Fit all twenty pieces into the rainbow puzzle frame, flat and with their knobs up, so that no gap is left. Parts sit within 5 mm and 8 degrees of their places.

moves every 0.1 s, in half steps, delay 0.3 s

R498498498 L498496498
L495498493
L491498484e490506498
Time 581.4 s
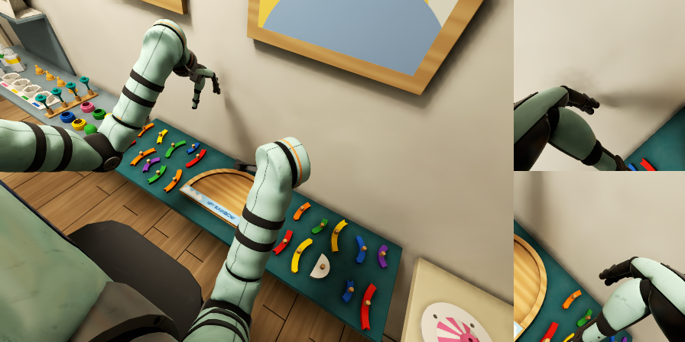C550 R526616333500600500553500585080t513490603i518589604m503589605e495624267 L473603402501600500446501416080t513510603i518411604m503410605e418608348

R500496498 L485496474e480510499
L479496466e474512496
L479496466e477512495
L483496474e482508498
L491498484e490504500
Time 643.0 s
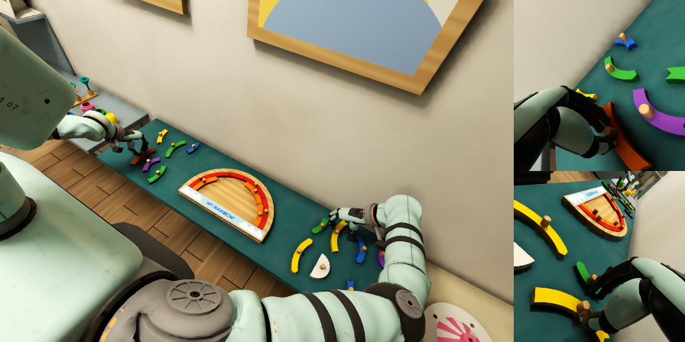C550 R578668336500600500420500560026t513520605i520559606m505559605e559604266 L405670410501600500446501416013t513473605i520447605m505449606e326610359

Lt500497499i500501500m500501499
L498496500t500493498i499502499m500502498
L498486498t500491497i499503498m499502498
L498472498
L512460494500504500500i499505499m500504499
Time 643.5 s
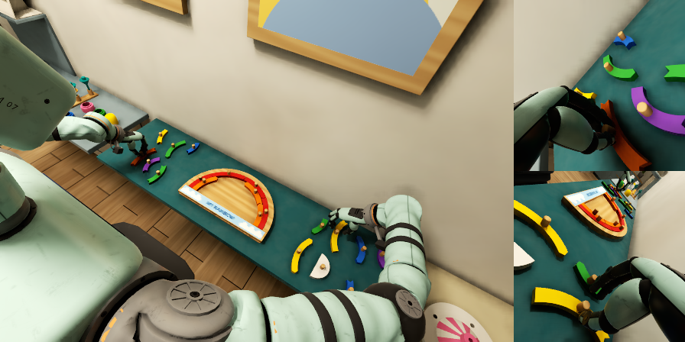C550 R578668336500600500420500560026t513520605i520559606m505559605e559604266 L405671409501600500446501416005t513470605i520450606m506454605e326611359

L531452489500512500500t501493498i499506499
L555452482500520500500t501496499i499506499m500501500
L580458475498530500500
L599470469498538500500t501494498i499505498
L612486466500542500500t501493498
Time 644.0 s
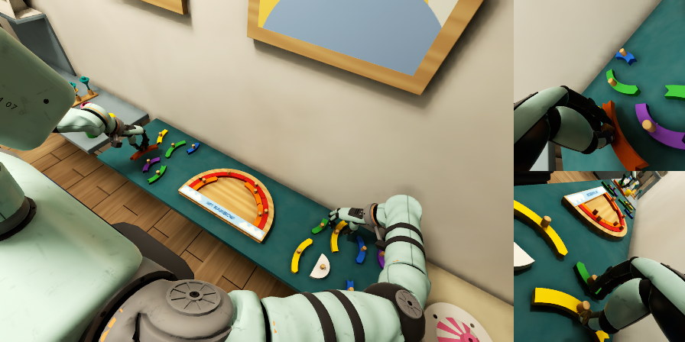C550 R577668336500600500420500560026t513520605i520559606m505559605e559604266 L409663408501600501443501418002t513468604i520449606m505456605e326606362

L619494466500544498500i499506498
L621496464498546498500t501492498
L619496464500546498500m500502500
L619494464500546498500
L620494462498546498500e613528528
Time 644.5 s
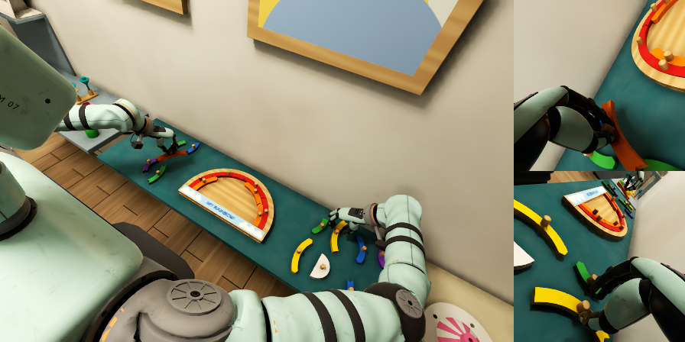C550 R578668336500600500420500560026t513520605i520559606m505559605e559604266 L436658400501600500418500443003t513468604i520449605m505456605e344615374

L618496461500546498500e617522518
L613500464500544498500e614512512
L604504468500540498500i498508497m500500499e608506504
L584510474500532498500e591508496
L562514479500524498500
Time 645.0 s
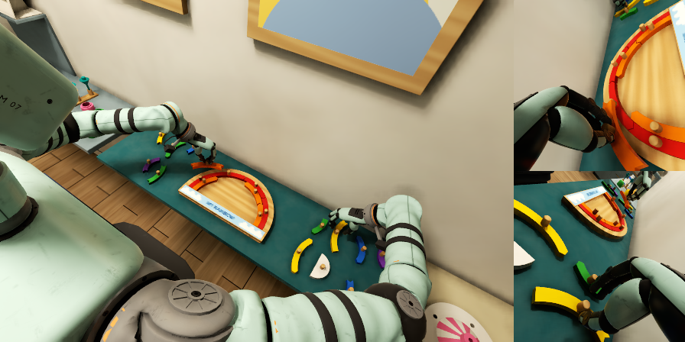C550 R578668336500600500420500560026t513520605i520559606m505559605e559604266 L473657389500600500401500488001t513467605i521449606m505457605e373622383

L540512487500516498500i499506498
hold
L500498498t501494498m500499501
Lt501496498i498506498
hold
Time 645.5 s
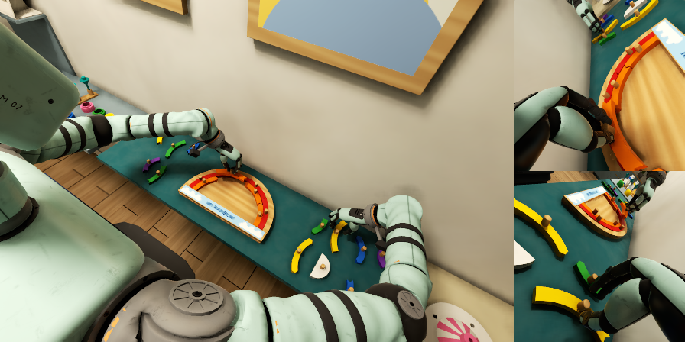C550 R578668336499600500420499560026t513520605i520559606m505559605e559604266 L491660384500600499401500512002t513467605i520449605m505457604e395623383

L495504503495492503500
L490516508490480508500
L490522508491478510500
L495518503496488507500
L500512500501498504500
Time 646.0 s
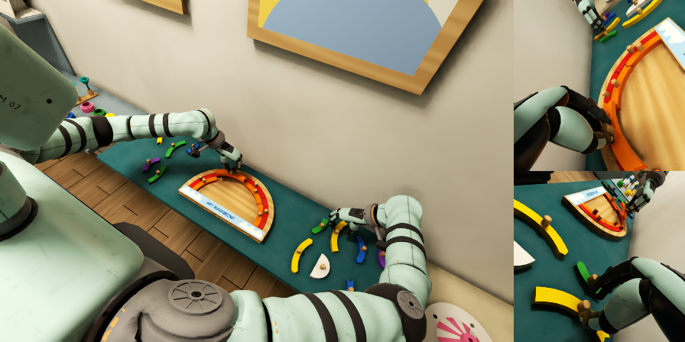C550 R578668336499600500420499560026t513520605i520559606m505559605e559604266 L491661384500600498401500510002t512468604i520449605m505456605e396624383

L502508498502502502500
L505504497
L507502497500504500500
L504500499499504496500
L498502500498500491500
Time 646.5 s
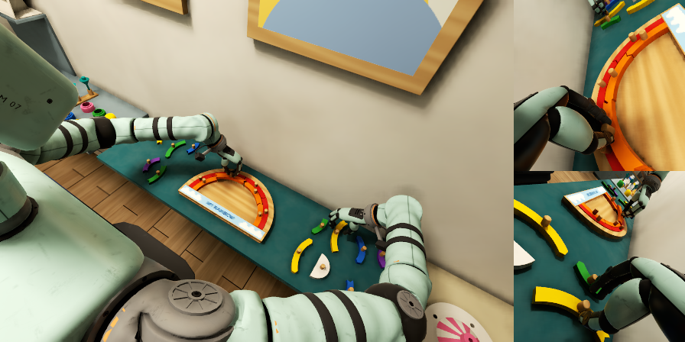C550 R578668336499600500420499560026t513520605i520559606m505559605e559604266 L490666385494600494400494501002t512468604i520449605m505457605e397624382

L492504500499500487500
L489506502499500487500
L489508502500500492500
L494504501499500496500
L498502500
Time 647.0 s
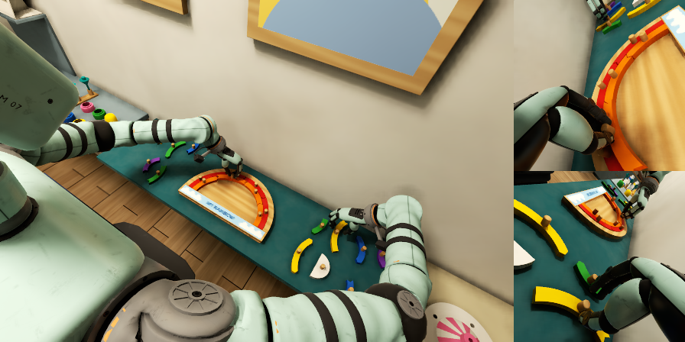C550 R578668336499600500420499560026t513520605i520559606m505559605e559604266 L491668385499600493400499503002t512468604i520449605m505456605e396626381

L498500500
hold
Lt502493498i499506498
Li499507498
R496500499t500506500i500494500m500495500 Lt501496499i499503499
R496508499 L498496500t500501500i499500500m500501500
R496512499t500506500i500494500m500495500 Li500499500m500499500
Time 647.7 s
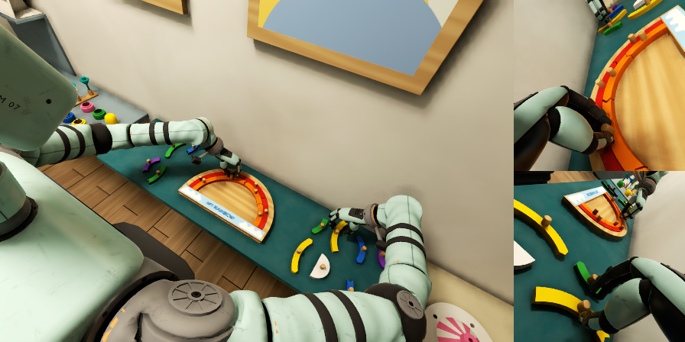C550 R578668336499600500420499560026t513520605i520559606m505559605e559604266 L491669385503600492400503503002t513468604i520450605m505456605e394628380

R496512499t500505500i500493500m500495500 Lt500502500i500499500m500498500
R496510499t500505500i500494500m500495500 Lt500502500i500498500m500496500
R497504497t500505500i500493500m500495500 Lt500503500i500497500m500496500
Rt500505500i500493500m500495500 Lt500508500i500492500m500488500
Rt500500499i500498499m500497500 L496494499t500508500m500488500
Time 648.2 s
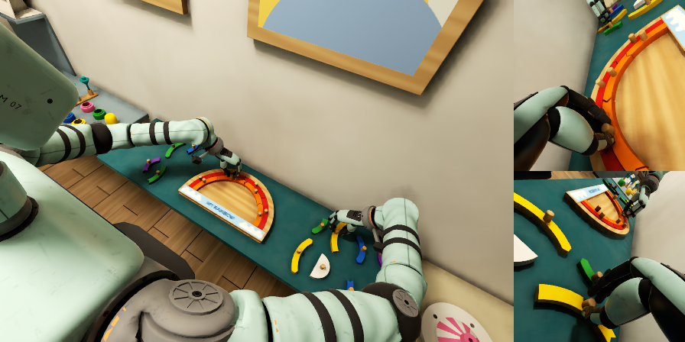C550 R577671336499600500420499560011t513527605i520550606m505552605e558605267 L491669385503600492400503503006t512470604i520448606m505455605e394628380

Rt501505498i499497498m500498499 L498484500i500497499
R498496500t501510497i498496498m500497498 L498472500t500504500
R498486500 L496464501i500501500
R496472499 L491464504
R485460503500502500500i499495498m499496498 L479472512500502500500
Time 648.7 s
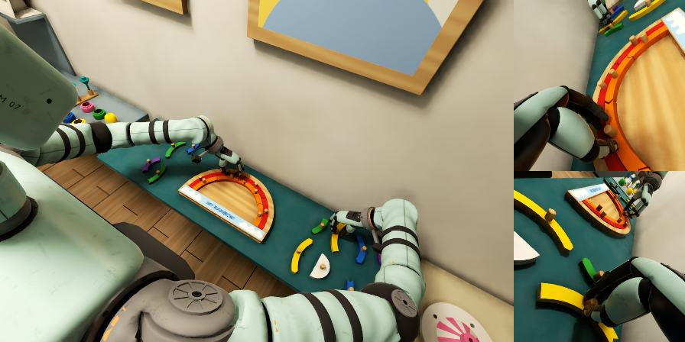C550 R577672336499600500420499560005t513529604i520546605m506548606e558606267 L491667385503600493400503503024t512478604i520441605m505442605e394628380

R465450510500506500500 L465484521502506500500
R439448523500510500500 L449494534502508500500
R418454535500516500500 L430496546500510498500
R400468541500520502500e505480495 L413498556502512498500
R387484546502522502500e503488507 L401498564502512500500
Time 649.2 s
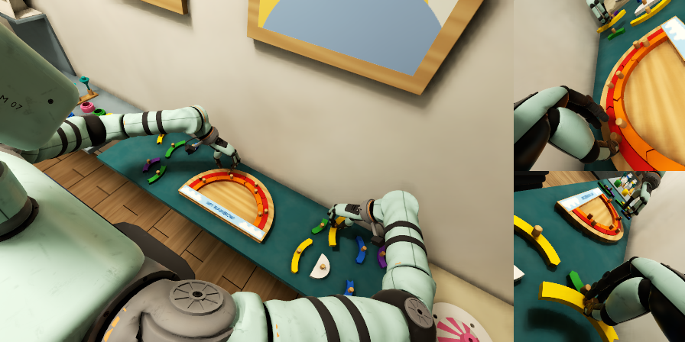C550 R574665337500600500421500561004t513530605i520546606m505548605e560602263 L486661388503600493400503505026t512480604i520442605m505441605e390624383

R380494550502522500500 L394498568502514502500
R377496554502524500500 L394498568502514500500
R376496556502524502500 L396498571504514501500
R377494554502524502500 L397496573503514503500
R375496552500524500500 L395500572502514502500
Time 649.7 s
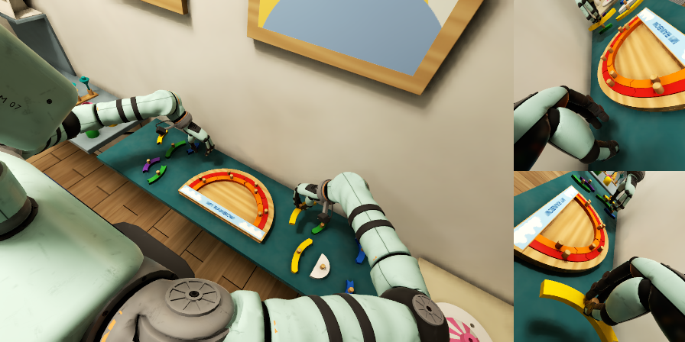C550 R547658349500600500434500575003t513531605i520545605m505548605e561597262 L462661404502600495401503516026t512480604i520442605m505441605e372620384

R375498552500522500500 L393504572502514502500
R376496550502522500500 L399510567503514503500
R376492550502524500500 L410516560504512501500
R381496547502524500500 L428518547502510502500
R390508543502522500500 L447518535502508502500
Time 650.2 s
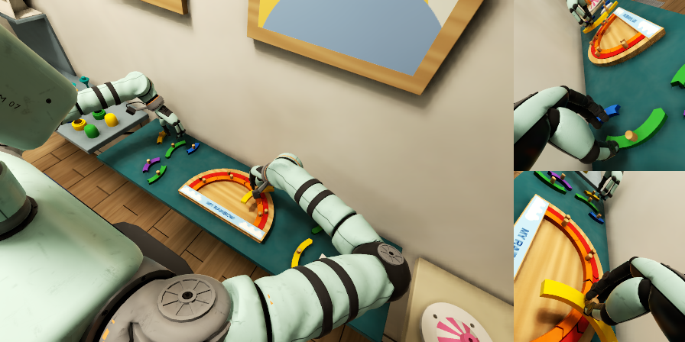C550 R513658364500600499452501588003t513531605i520545605m505548605e557599281 L433662425502600497405502530026t512480604i520442605m505441605e361615384

R410514535502518500500 L468512522503506503500
R435514524502512500500
R460510511502508498500
R485504503
L501496496
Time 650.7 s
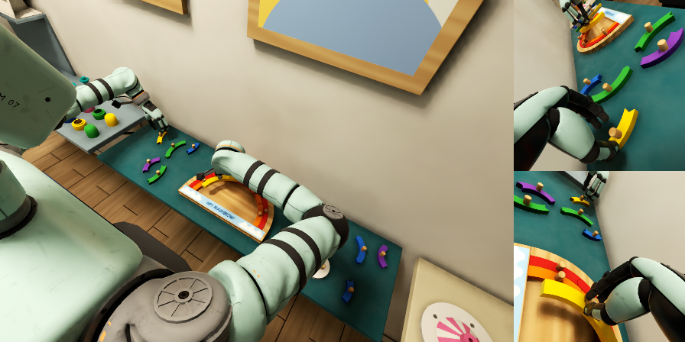C550 R482660377499600500472500596003t513531605i520545605m505548605e541607303 L415667438501600499408502538026t512480604i520442605m505441605e363614385

hold
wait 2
R501498496
R503498495t500507497i499497499 L503496495
R505498495
R503498497
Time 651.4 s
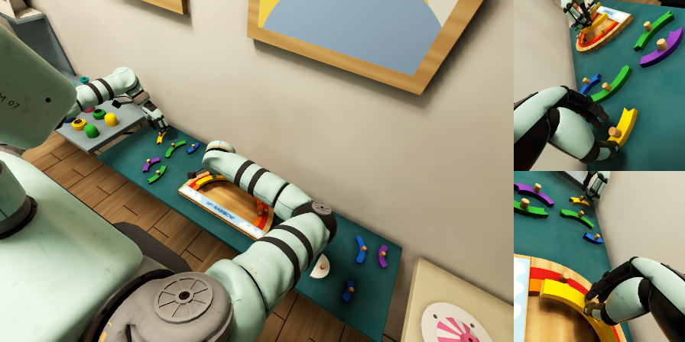C550 R477662379500600501475499597003t513531605i520545605m505548605e537610307 L414667438500600499408501538026t512480604i520442605m505441605e363613385

L501496496
hold
hold
R501502496503492503500
R502512492509482506500
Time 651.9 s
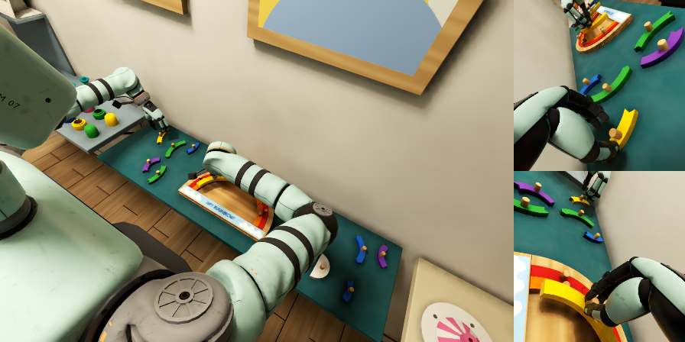C550 R477662378500600501475499597003t513531604i520545605m505548605e538610306 L415667437500600499408501538026t512480604i520442605m505441605e363614385

R504518493509482506500
R501518494
R501516496
R498514498t499507498m500495497
R496510499502498500500
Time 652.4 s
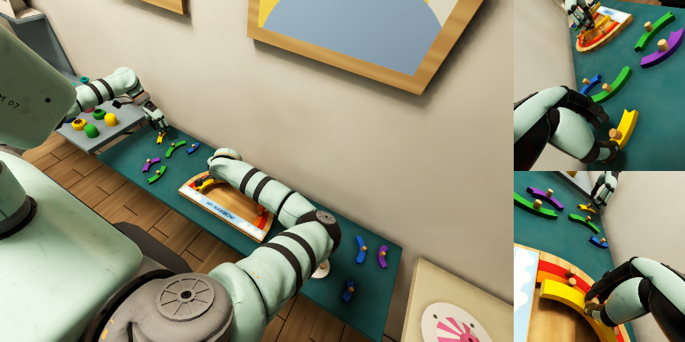C550 R478665378496600505465494594003t513531604i520545605m505548605e539612303 L415667437500600499408501538026t512480604i520442605m505441605e363614385

R492508498502494500500
R494506499500494500500
R498504498
R498502498t500505499i500499500m500496499
Rm501497499
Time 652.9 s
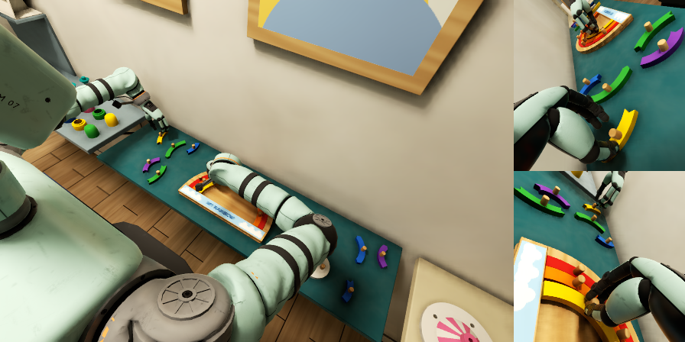C550 R476670378496600506463493592003t512531604i520545605m505548605e538615302 L415667437500600499408501538026t512480604i520442605m505441605e363614385

hold
Rt500506498i499498499m500496498
hold
Rt500503499i500499500m500498499 L501500496t501495500i500505500m501504500
Rt500499500i501500500m501500500 L501508494
Ri500501500m500501500 L501514494i500505500m500504500
Rt500498500i500502500m500502500 L501514496t500496500i500505500m500504500
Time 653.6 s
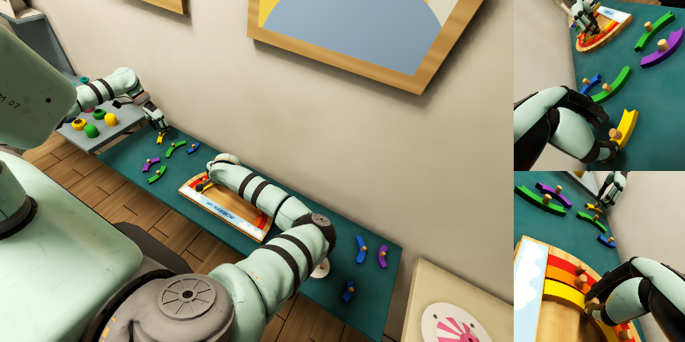C550 R476670378496600505462494592003t512531604i520545605m505549605e538615303 L415667437500600499408501538026t512480604i520442605m505441605e363614385

R500496498t500498500i500503500m500502500 L498508498i500505500m500504500
Rt500497500i500504500m500503500 L498502498t500497500i500505500m500504500
Rt500492500i500511500m500508500 L501500496500500500500t500496500i500506500m500505500
R501494496m500507500 Lt500496500i500506500m500505500
R501482496t501494500m500504500 Lt500496500i500506499m500505500
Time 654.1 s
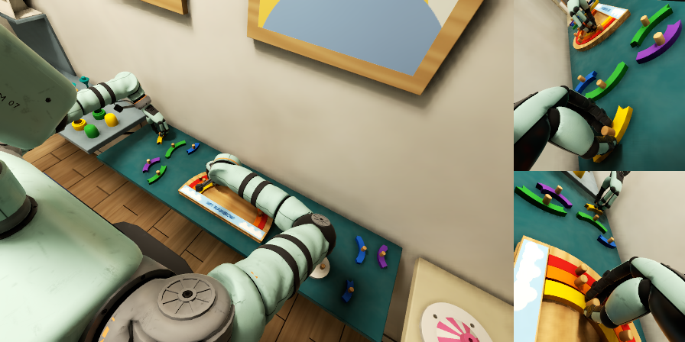C550 R476670378496600505462494592009t512528604i520548606m505552605e538615303 L415671437500600499408501538012t513473604i520450606m506448605e364615385

R500466498 L500494498t500498499i499502499m500501499
R501462496 L498484498t500494498i499502499m500502499
R506466491500498500500 L498472498t501491497i499502499m499502498
R516474483500494500500 L509460488500492500500
R529488474500490500500 L523450472500478500500i499504499m500504498
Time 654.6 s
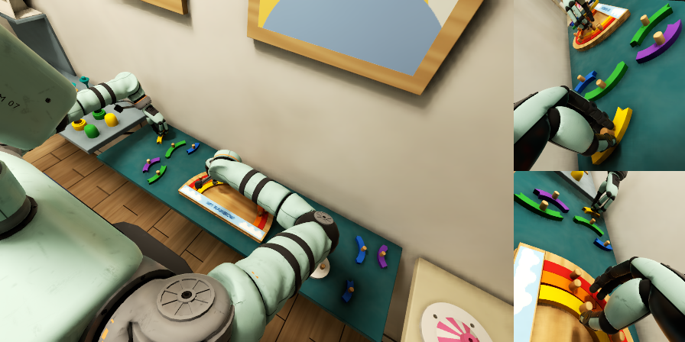C550 R476666378496600506462493592025t513520604i520558606m505559605e538613303 L415671437500600499408501538005t513472605i520455605m506452605e364615385

R544496461500486500500 L535448455500462500500m500505498
R561498446498482498500 L547454439500448500500
R579498434498478498500 L558466427500438500500
R589500424498474498500 L566484417500428498500e463492481
R594500421498472498500 L572498410498424498500e487508487
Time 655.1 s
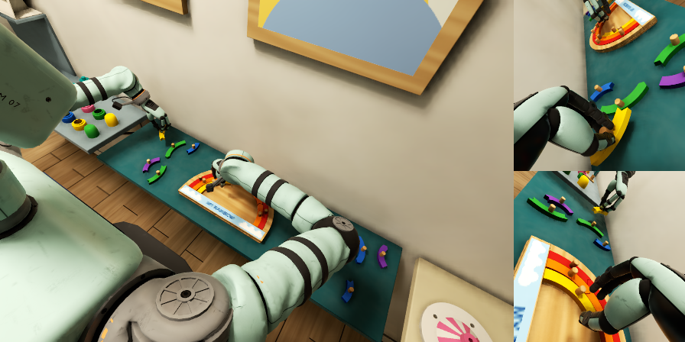C550 R484662371496600505454494588026t513520604i520558606m505559605e545608297 L421660430499600500402500517004t513470604i520455606m505452605e355612382

R596498421496472499500 L574504408498424498500e513530495
R593496425496472499500 L569508415501428496500
R591496424498472498500 L561512424501434496500
R589498424498474498500 L549512437500446498500
R591500424497472497500 L535514453500458498500
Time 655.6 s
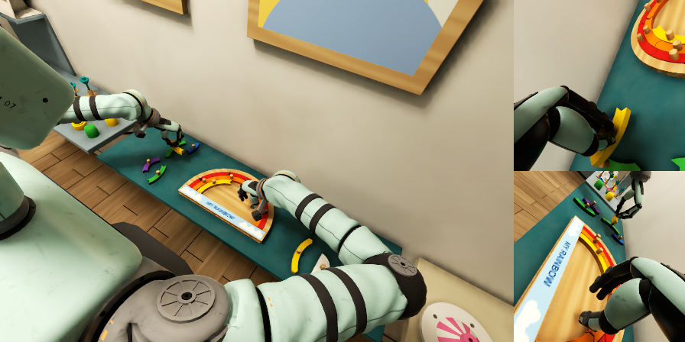C550 R509662351497600503433496574026t513520604i520558606m505559605e559596275 L440659407499600499413499451003t513470604i520456606m505452605e348612378

R591498424496472499500 L521518472500474498500
R592494422496472499500 L507524487
R587494425498474498500 L499528496
R577496431498476500500 L497528497
R562500442496480499500 L498524500
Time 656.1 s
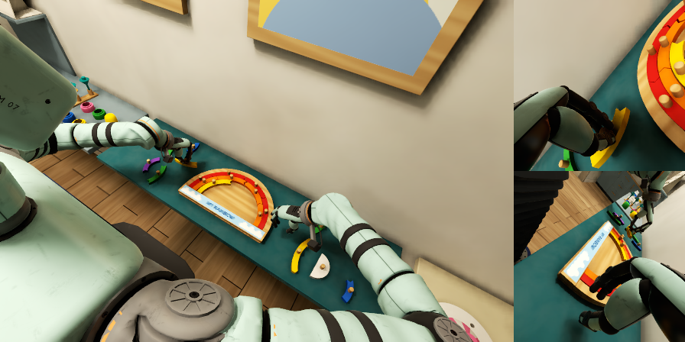C550 R535662330498600502416498555026t513520604i520558606m505559605e562591254 L451663395502600500439501421003t513470604i520456606m505452605e360627376

R548504460496484499500 L498518500t499493498
R528504476498490498500 L496512499
R510500490
R501498496 L498500500
hold
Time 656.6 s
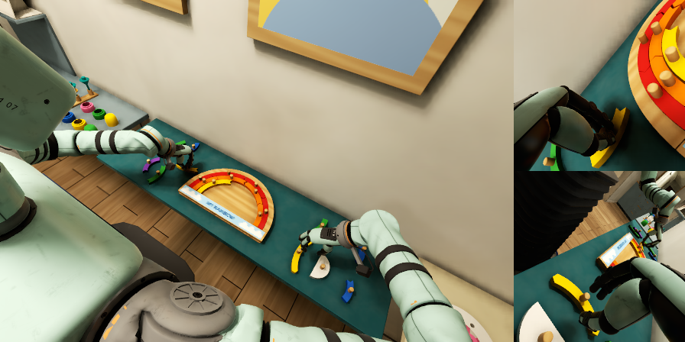C550 R553662316499600500407499538026t513520604i520558606m505559605e561588244 L451671395501600500439501421003t513470604i520456606m505452605e360630374

hold
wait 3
R496496501
hold
hold
L498498500
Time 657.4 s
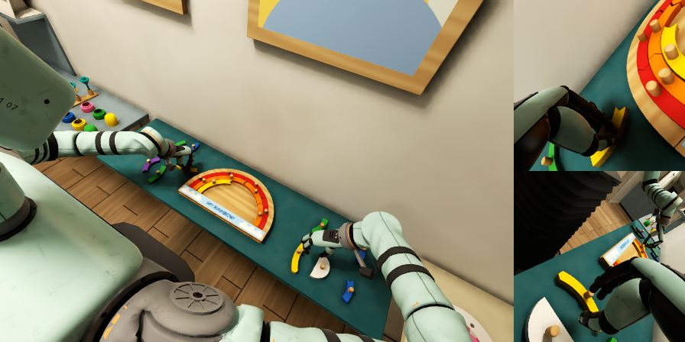C550 R553662315500600500407500537026t513520604i520558606m505559605e561588244 L451671395502600500438501421003t513470604i520456605m505452605e360631373

L498496500t500497499i500501499m500502499
L498494500t500501500i500499500m500499500
hold
Lt500502500i500498500m500499500
Lt500502500i500498500m500498500
Lt500503500i500496500m500497500
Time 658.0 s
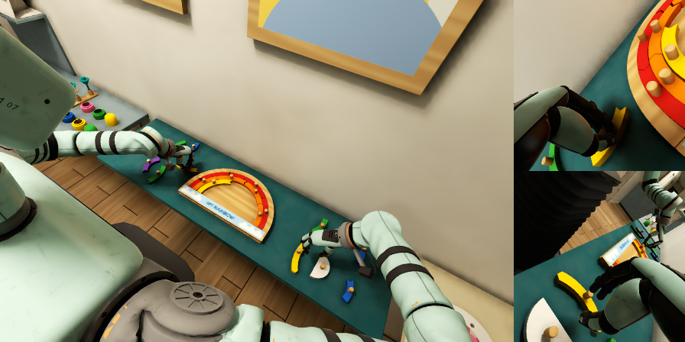C550 R553662315500600500407500537026t513520604i520558606m505559605e561588244 L451671395501600500438501421005t513471604i520456605m505451605e360631373

L498496500t500508500i500487500m500491500
L498492500t500507500m500493500
L498478500t500504500m500495500
L498466500
L498468500500504500500
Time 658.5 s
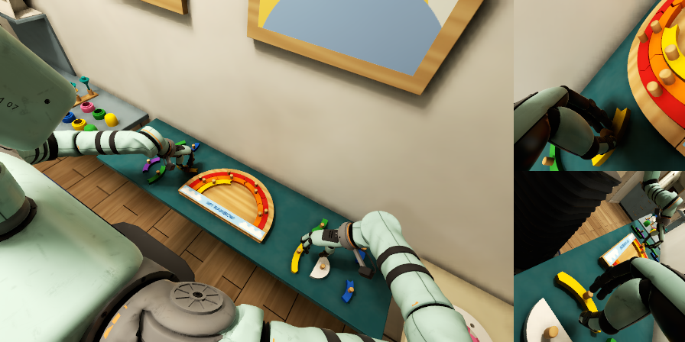C550 R553662315500600500407500537026t513520604i520558606m505559605e561588244 L451671395502600500438501421015t513475604i520450605m505446605e360631373

L498476498500510502500
L498486500500520500500
L498494502500532500500
L496498499500550500500
L496498499500566500500
